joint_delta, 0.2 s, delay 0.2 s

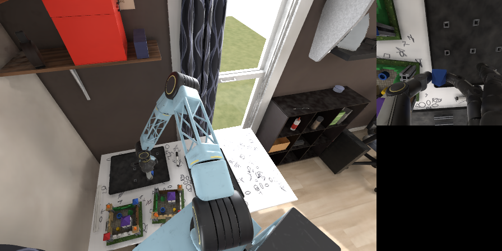R joints 27 74 32 107 91 -31 -78, 629 -5 129, 1 -2 -100, 86 -51 2, 28, tips 0 -28 175, 30 95 176, 0 24 177, -30 99 175. Torso joints 773. Base. Camera 4 154 1215, 55 -43 -72, -62 -79 0

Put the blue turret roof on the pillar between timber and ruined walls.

R493485489609347502706485t500512496i500501500m500482493r500500500 T501 B500500500
